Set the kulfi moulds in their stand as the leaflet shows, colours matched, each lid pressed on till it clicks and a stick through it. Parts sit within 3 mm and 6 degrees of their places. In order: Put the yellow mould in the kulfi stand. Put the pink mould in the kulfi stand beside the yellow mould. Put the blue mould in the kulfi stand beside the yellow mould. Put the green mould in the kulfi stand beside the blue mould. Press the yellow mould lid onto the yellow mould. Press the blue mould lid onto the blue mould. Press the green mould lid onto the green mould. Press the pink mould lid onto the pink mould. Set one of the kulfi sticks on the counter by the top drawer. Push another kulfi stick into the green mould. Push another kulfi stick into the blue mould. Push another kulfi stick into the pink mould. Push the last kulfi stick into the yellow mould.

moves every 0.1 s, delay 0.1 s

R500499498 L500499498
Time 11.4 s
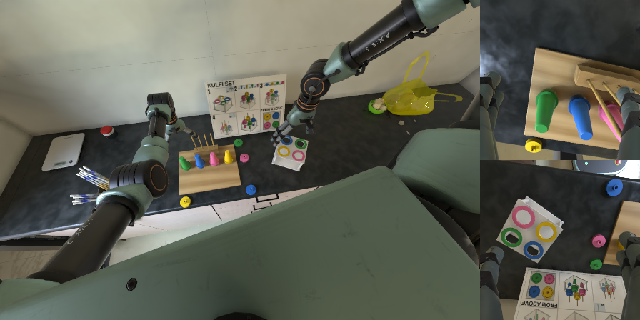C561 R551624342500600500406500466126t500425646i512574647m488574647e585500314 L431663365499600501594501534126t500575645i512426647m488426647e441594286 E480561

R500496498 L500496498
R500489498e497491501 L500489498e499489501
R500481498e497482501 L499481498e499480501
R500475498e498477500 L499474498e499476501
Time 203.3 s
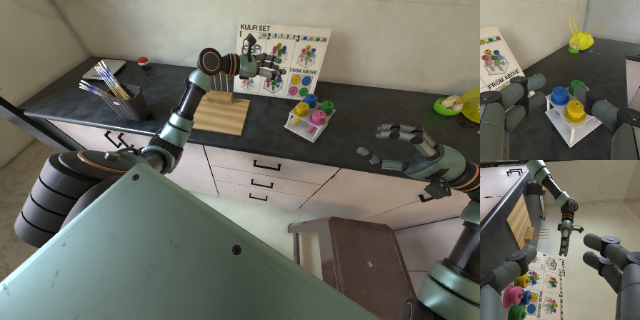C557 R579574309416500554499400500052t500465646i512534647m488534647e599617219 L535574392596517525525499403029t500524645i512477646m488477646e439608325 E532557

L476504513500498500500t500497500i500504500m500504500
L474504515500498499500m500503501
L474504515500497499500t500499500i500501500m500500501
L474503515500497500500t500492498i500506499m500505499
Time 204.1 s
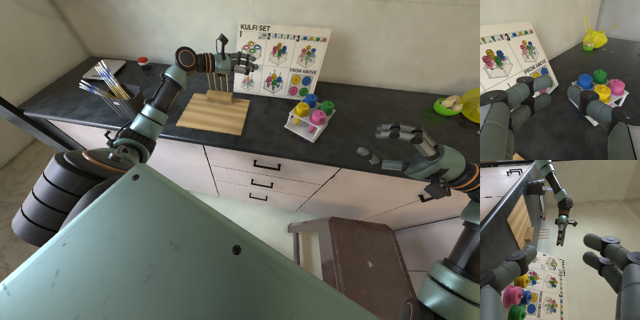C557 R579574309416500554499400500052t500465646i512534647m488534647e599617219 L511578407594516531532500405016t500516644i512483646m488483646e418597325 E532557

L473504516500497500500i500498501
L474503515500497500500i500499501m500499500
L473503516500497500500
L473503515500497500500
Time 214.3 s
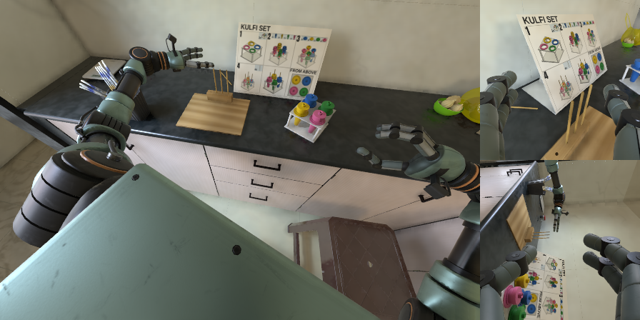C557 R579574309416500554499400500052t500465646i512534647m488534647e599617219 L464586435586516549549500413110t500565649i512438651m488438651e409585327 E532557

Lt500505498
Lm500497499
L501499498t500493500i500506500m500506500
L502501497500500499500t500487500i500511500m500512500
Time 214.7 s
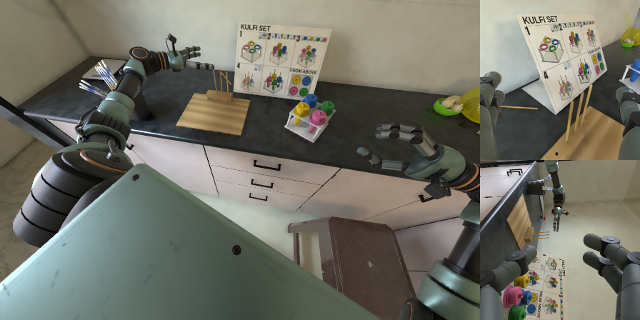C557 R579574309416500554499400500052t500465646i512534647m488534647e599617219 L464586435586516549549500413126t500575645i512427647m488427647e409585327 E532557

L504504496501500498500i500511500m500511500
L505506495502500497500t500491499i500510499m500510499
L506508495502500496500t500494499i500510499m500510499
L507509495503500495500t500494500i500510500m500511500
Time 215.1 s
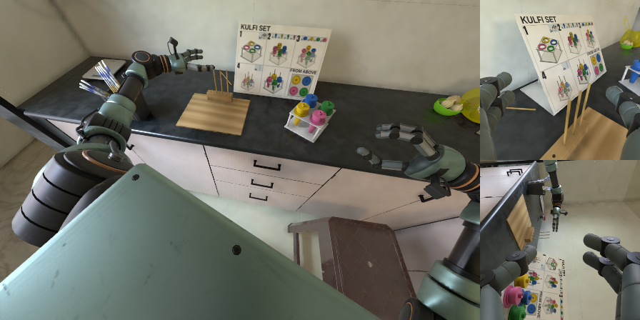C557 R579574309416500554499400500052t500465646i512534647m488534647e599617219 L466588434586513549549500413104t500561646i512440647m488440647e408586326 E532557

L507510494503500495500t500494500i500512500m500512500
L506510494502500496500t500493500i500512497m500512496
L504511496502500497500t500492500i500511493m500512491
L502511497502500497500t500492500i500513486m500513485
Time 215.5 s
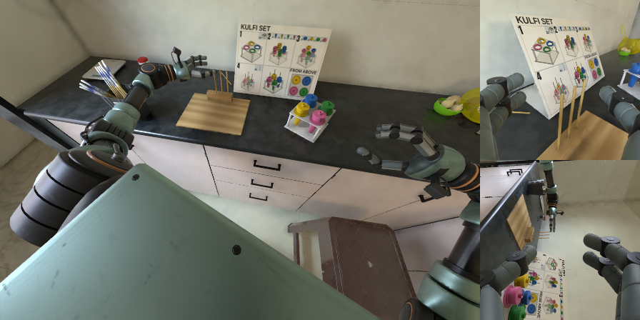C557 R579574309416500554499400500052t500465646i512534647m488534647e599617219 L468593432587505549549499413082t500554645i512454646m488455646e409590324 E532557

L501511497501500497500t500492497i500512487m500511488
L501511498501500498500t500491493i500511491m500511493
L501510499502500498500t500491490i500510497m500510498
L500507499t500488487i500510499m500512499
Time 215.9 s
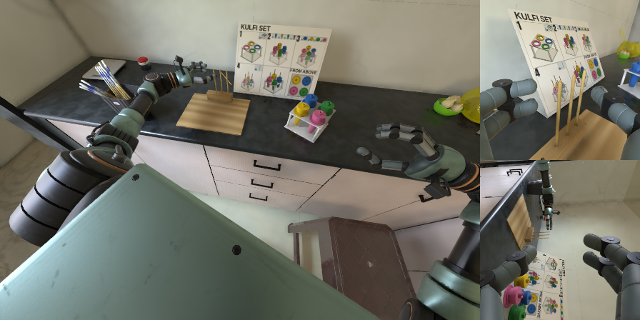C557 R579574309416500554499400500052t500465646i512534647m488534647e599617219 L469598432587501549549499413055t500543642i512470631m488471631e411593323 E532557

L500504498t500489491i500505500m500505500
L500501498t500492495i500505500m500505500
Lt500494498i500505500m500503500
Lt500495500
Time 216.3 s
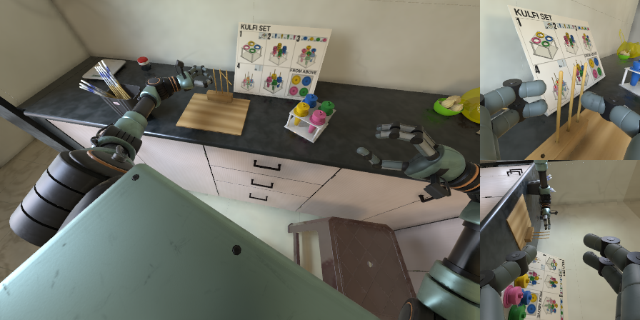C557 R579574309416500554499400500052t500465646i512534647m488534647e599617219 L469601432587499549549500413031t500528630i512480631m488481631e413594323 E532557

L501498499500500499500t500492500
hold
Lt500495500
Lt500500499i500501500m500501500
